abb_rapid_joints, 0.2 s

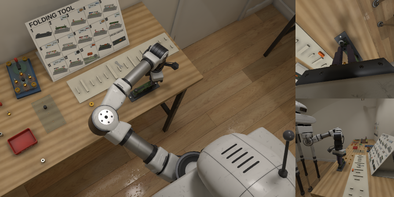R joints -35 105 91 106 75 85 -142, 697 -156 912, 0 0 -100, -95 31 0, 15. Torso joints 584. Base. Camera 193 325 2143, 32 -30 -90, -52 -85 10
MoveAbsJ [-35.3,105.2,90.9,106.4,75.4,84.7,-142.4], vmax, fine, tool0;
g_MoveTo 15.1;
Set_torso [584.3];
Set_base [0.0,0.0,0.0];

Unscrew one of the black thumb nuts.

MoveAbsJ [-35.2,107.1,92.4,106.2,73.9,83.1,-161.7], vmax, fine, tool0;
g_MoveTo 29.1;
Set_base [0.0,0.1,0.0];
